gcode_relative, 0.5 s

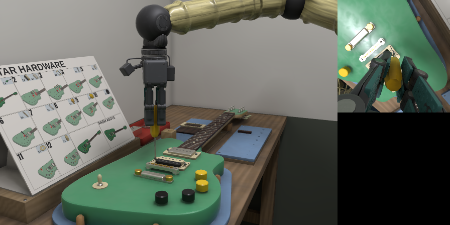R 768 -182 167, 0 1 -100, 45 -90 0, 20. Base. Camera 469 568 379, 32 -92 -24, -94 -33 0

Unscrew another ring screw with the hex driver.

G91 G1 X0.7 Y0.1 Z4.0 A0.0 B0.0 C11.1 S0.0
